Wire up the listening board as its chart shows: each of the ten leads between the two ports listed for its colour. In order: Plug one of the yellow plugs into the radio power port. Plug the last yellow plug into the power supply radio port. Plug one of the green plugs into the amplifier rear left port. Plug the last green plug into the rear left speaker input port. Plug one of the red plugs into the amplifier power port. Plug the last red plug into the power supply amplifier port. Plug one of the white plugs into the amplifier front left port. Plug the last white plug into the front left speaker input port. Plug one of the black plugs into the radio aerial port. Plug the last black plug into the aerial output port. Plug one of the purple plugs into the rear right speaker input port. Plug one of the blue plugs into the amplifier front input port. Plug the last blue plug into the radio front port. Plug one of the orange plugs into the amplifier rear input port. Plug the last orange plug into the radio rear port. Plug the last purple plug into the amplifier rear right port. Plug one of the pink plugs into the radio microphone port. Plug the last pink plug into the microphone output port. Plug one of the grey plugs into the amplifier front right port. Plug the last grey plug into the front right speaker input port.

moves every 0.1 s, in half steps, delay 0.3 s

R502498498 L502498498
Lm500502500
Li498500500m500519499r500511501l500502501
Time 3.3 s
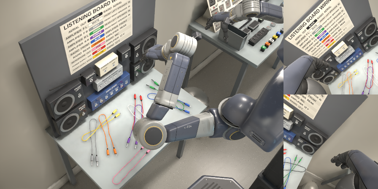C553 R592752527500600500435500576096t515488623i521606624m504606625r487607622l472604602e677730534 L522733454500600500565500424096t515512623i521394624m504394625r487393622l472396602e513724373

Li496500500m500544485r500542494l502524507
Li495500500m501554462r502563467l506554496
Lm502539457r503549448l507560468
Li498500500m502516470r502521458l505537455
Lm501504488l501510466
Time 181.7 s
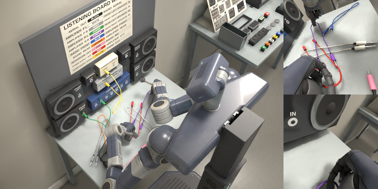C553 R524893552475597508532500595000t518536605i520546606m507545563r490543556l478542551e531808453 L494891468517598494470499405000t518463606i520450608m506455563r490457555l478458550e480838370

R560504567 L479504424
R565506571 L474506419
R565508569 L472510421
R555510558 L476510434
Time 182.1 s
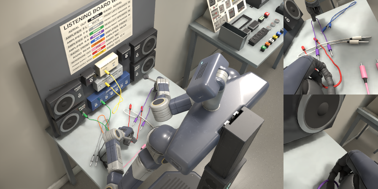C553 R530894559476597508532500595000t518536605i520546606m507545563r490543556l478542551e531812460 L491892459517598494470499405000t518463606i520450608m506455563r490457555l478458550e483837362

R544508545e512522547 L480508450
R525504525 L488504471
hold
hold
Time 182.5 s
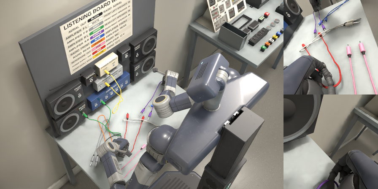C553 R543896574475597508532501595000t518536605i520546606m507545563r490543556l478542551e535822472 L486894443517598495470500405000t518463606i520450608m506455563r490457555l478458550e491833349

hold
R504500500
L502500498
R500508504 L498500486
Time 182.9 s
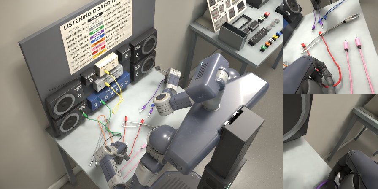C553 R545896577475597508532501595000t518536605i520546606m507545563r490543556l478542551e535824476 L484894439517598494470500405000t518463606i520450608m506455563r490457555l478458550e492832347

R499518506 L495500474
R501520506 L493500463
R501516506 L493500457e517482474
L493500461
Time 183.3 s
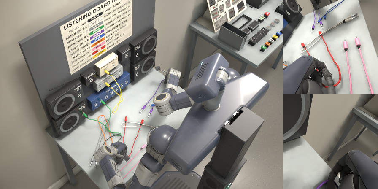C553 R545898578475597508532501595000t518536605i520546606m507545563r490543556l478542551e536824477 L484895437517598494470499405000t518462606i520449608m506455563r490457555l478458550e493832345

L494502468
R502500500 L500500482
hold
L502498500
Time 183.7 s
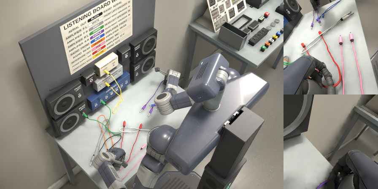C553 R545900579475597508532501595000t518536605i520546606m507545563r490543556l478542551e537825478 L482895429517598494470499405000t518462606i520450608m506455563r490457555l478458550e496829341

hold
hold
Re513522490
Re528546481
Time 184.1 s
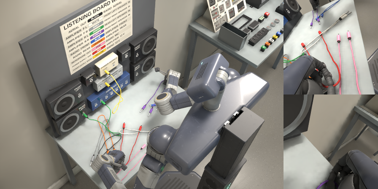C553 R545901579475597508532500595000t518536605i520546606m507545563r490543556l478542551e537825478 L482895427517598494470500405000t518462606i520449608m506455563r490457555l478458550e498829340

Re538556477
Re542554481
Re545552487
Re549550490 L502500500
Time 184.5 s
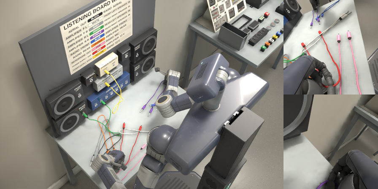C553 R545901579476597508532500595000t518536605i520546606m507545563r490543556l478542551e540830476 L482895427517598494470499405000t518462606i520449608m506455563r490457555l478458550e497828340

Re552548494
Re552544498
Re553540502
Re553536504
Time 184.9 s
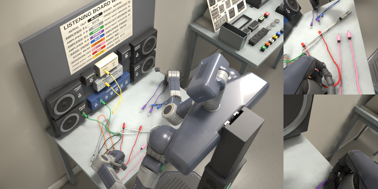C553 R545901579476597508532500595000t518536605i520546606m507545563r490543556l478542551e552844472 L482895427517598494470499405000t518462606i520450608m506455563r490457555l478458550e497828340

Re553532508
Re552528510
R502498500e548524510
Re544522513
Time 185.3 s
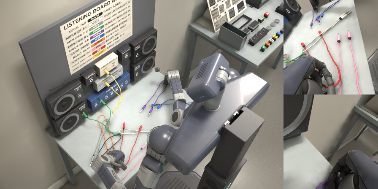C553 R545901579476597508532500595000t518536605i520546606m507545563r490543556l478542551e561850472 L482895427517598494470499405000t518462606i520450608m506455563r490457555l478458550e497828340

Rt502512493i503490491m500500501l500500501e536516512
R502500500t501505498i500501497m499499505r500498504
Rt500496502i498515502m499499510r500497508l501499504
Rt500492503i498517502m500500506r500499505l501498505
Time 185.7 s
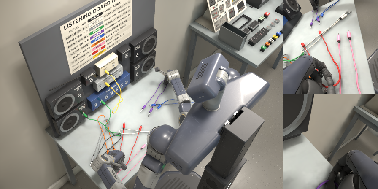C553 R545900579476597508532500595000t518536605i520546606m507545563r490543556l478542551e572856474 L482895427517598494470499405000t518462606i520450608m506455563r490457555l478458550e497829340

Rt500489503i497519502m500500503r500500503
Ri499510501m500500502r500500502
Rt500497500i500503500m500500503l500500502
Ri500499500m500500503r500500502
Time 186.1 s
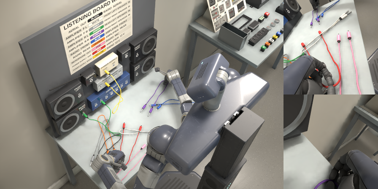C553 R545901579475597508532500595006t518531607i518561607m506544571r490541562l479540556e574857475 L482895427517598494470499405000t518462606i520450608m506455563r490457555l478458550e497829340

Rr500500502l500500502
hold
Rt500501499
Rl500499501
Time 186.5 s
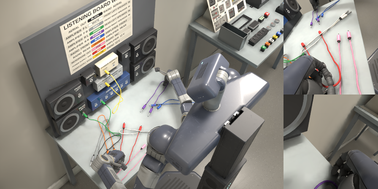C553 R545901579475597508532501595013t518527607i518567608m506544574r490540565l478540558e574857475 L482895427517598494470499405000t518462606i520450608m506455563r490457555l478458550e497829340

R502490500t500501500
R502474500
R497456492l501500500
R494444481
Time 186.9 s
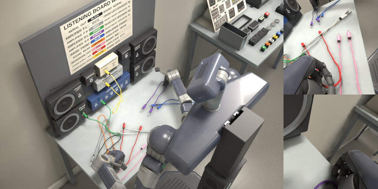C553 R545900579475597508532501595012t518528606i517567608m506543574r490540566l478539559e574857475 L482895427517598494470499405000t518462606i520450608m506455563r490457555l478458550e497829340

R483440460500498500500
R472448435500494502500
R464462416500492502500
R461474408500492502500
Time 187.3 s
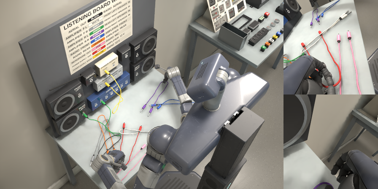C553 R543889574475597508532500595012t518528607i517567608m506543574r490540566l479539560e574857473 L482895427517598494470499405000t518462606i520450608m506455563r490457555l478458550e497829340

R459484406498492502500
R457490407498492504500
R456494405498490504500
R456498405498490502500
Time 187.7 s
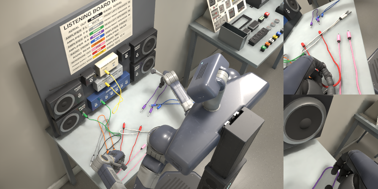C553 R535882555473596507526500596012t518528607i517567608m506543574r490540566l479539560e586860466 L482895427517598494470499405000t518462606i520450608m506455563r490457555l478458550e497829340

R456500405498492502500
R456500405500492502500
R456500405500492502500
R457500407498492502500
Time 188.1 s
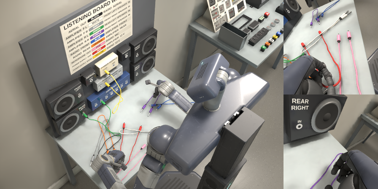C553 R526881537471596506521500598012t518528607i517567608m506543574r490540566l479539560e595862465 L482895427517598494470499405000t518462606i520450608m506455563r490457555l478458550e497829340

R457502407498490502500
R455504407500490504500
R455508407500492504500
R455512409498492502500
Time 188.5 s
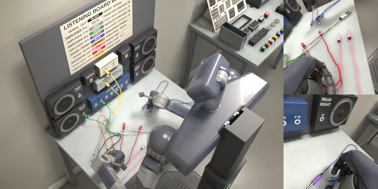C553 R516881516469595504515500599012t518528607i517567608m506543574r490540566l479539560e599862466 L482895427517598494470499405000t518462606i520450608m506455563r490457555l478458550e497829340

R453518413498492502500
R452524415500492502500
R455528425500492502500
R463528442
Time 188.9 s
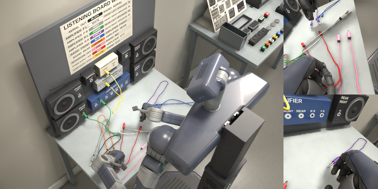C553 R506884496467594503509500600012t518528607i517567608m506543574r490540566l479539560e596862465 L482895427517598494470499405000t518462606i520450608m506455563r490457555l478458550e497829340

R477522462
R492510483
hold
hold
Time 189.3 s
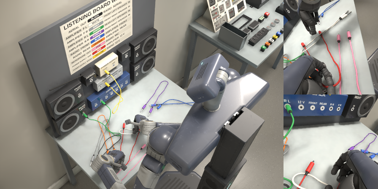C553 R496890481466594502505500600012t518528607i517567608m506543574r490540566l479539560e589860460 L482895427517598494470499405000t518462606i520450608m506455563r490457555l478458550e497829340

Rt499495500i499504500
R500502502t498491500i499510500
R492512503t498491500e495498491
R486524504t499494500e490496487
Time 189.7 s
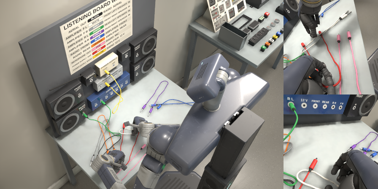C553 R496891480466594501505500600012t518528607i517567608m506543574r490540566l479539560e588860460 L482895427517598494470499405000t518462606i520450608m506455563r490457555l478458550e497829340

R486534502i500501500
R490534501
R496530502
R500522502
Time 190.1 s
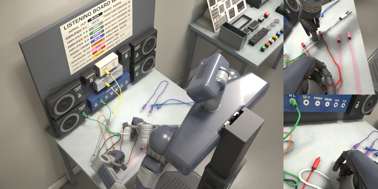C553 R493894480466594501505500600027t516518607i516576608m506544574r490540566l479539560e587860458 L482895427517598494470499405000t518462606i520450608m506455563r490457555l478458550e497829340

R504512500
hold
hold
hold
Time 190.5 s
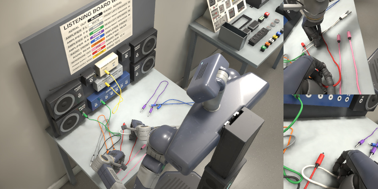C553 R492900480466594501505500600027t516518607i516576608m506544574r490540566l479539560e587860458 L482895427517598494470499405000t518462606i520450608m506455563r490457555l478458550e497829340

Rt500505500i500495500
hold
Ri501495500
Ri501495500
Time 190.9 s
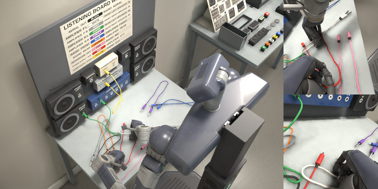C553 R492900480466594501505500600027t516518607i516576608m506544574r490540566l479539560e587860458 L482895427517598494470499405000t518462606i520450608m506455563r490457555l478458550e497829340

Rt500502500i500495500
Rt501500500i500495500
Rt500496500i501495500
Ri500495500
